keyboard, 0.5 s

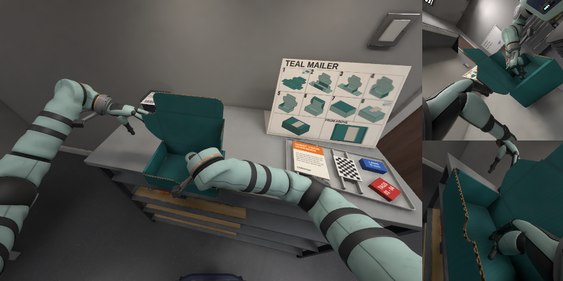R -60 416 261, -4 100 8, -39 -9 92, 0, tips 16 63 90, 17 68 108, 4 29 97. L -239 324 380, 40 91 2, -91 40 -3, 81, tips 13 10 103, 17 -87 105, 4 -90 105. Base. Head 0 31. Camera 1269, 0 71 70, 100 0 0

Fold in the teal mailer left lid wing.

L> a4 f1 s26 l1 index 1 -1 0
